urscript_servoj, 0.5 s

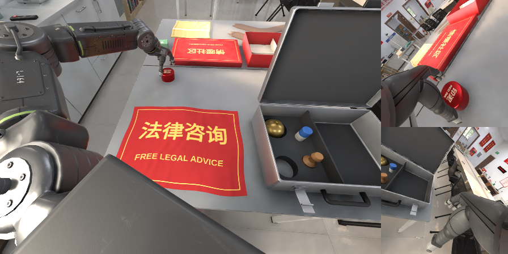R joints 81 110 -50 120 100 -80 14, 346 -450 1032, 0 0 -100, 100 0 0, 81, tips 13 -10 103, 18 89 104, 3 89 105, -11 90 102, -24 88 86. L joints 109 68 -121 86 82 -43 27, 587 435 837, 0 0 -100, -100 -7 0, 81, tips 12 9 103, 20 -88 104, 5 -88 105, -9 -34 56, -18 -33 50. Torso joints 583. Base. Head 30 55. Camera 114 36 1243, 49 29 -82, 50 -87 0
servoj([1.4092, 1.9160, -0.8658, 2.0924, 1.7536, -1.3877, 0.2506]) # right
rq_move(0) # right
set_thumb([0.013, -0.010, 0.103]) # right
set_index([0.018, 0.089, 0.104]) # right
set_middle([0.003, 0.089, 0.105]) # right
set_ring([-0.011, 0.090, 0.102]) # right
set_little([-0.024, 0.088, 0.086]) # right
servoj([1.8979, 1.1884, -2.1049, 1.4926, 1.4301, -0.7558, 0.4732]) # left
rq_move(0) # left
set_thumb([0.012, 0.009, 0.103]) # left
set_index([0.020, -0.088, 0.104]) # left
set_middle([0.005, -0.088, 0.105]) # left
set_ring([-0.009, -0.034, 0.056]) # left
set_little([-0.018, -0.033, 0.050]) # left
set_torso([0.583])
set_base([0.000, 0.000, 0.0000])
set_head([0.5250, 0.9606])

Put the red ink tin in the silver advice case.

servoj([1.8481, 1.1798, -2.1100, 1.4847, 1.4028, -0.7042, 0.4992]) # left
set_thumb([0.012, 0.009, 0.104]) # left
set_index([0.020, -0.087, 0.105]) # left
set_middle([0.005, -0.088, 0.106]) # left
set_base([0.000, 0.000, -0.0002])
set_head([0.5228, 0.9602])
